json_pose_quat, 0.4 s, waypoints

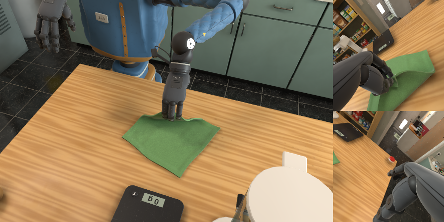R 564 53 252, 0 0 -100, 100 0 0, 96, tips 17 -13 122, 29 106 124, 6 107 125, -18 107 121. L 609 421 81, 4 1 -100, -99 -14 -5, 0, tips 18 -45 120, 25 -60 125, 6 -60 125, -13 -54 121. Camera 1163 568 716, -65 -18 -74, -30 95 3
{"right": {"position": [0.564, 0.053, 0.252], "rotation": [0.000, 0.707, 0.707, -0.001], "gripper": 0.096, "thumb": [0.017, -0.013, 0.122], "index": [0.029, 0.106, 0.124], "middle": [0.006, 0.107, 0.125], "ring": [-0.018, 0.107, 0.121]}, "left": {"position": [0.609, 0.421, 0.081], "rotation": [0.017, -0.755, 0.656, -0.015], "gripper": 0.000, "thumb": [0.018, -0.045, 0.120], "index": [0.025, -0.060, 0.125], "middle": [0.006, -0.060, 0.125], "ring": [-0.013, -0.054, 0.121]}}

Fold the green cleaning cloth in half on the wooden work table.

{"left": {"position": [0.664, 0.380, 0.076], "rotation": [0.050, -0.552, 0.832, -0.023], "thumb": [0.022, -0.071, 0.106], "index": [0.023, -0.037, 0.115], "middle": [0.006, -0.048, 0.120], "ring": [-0.013, -0.053, 0.121]}}
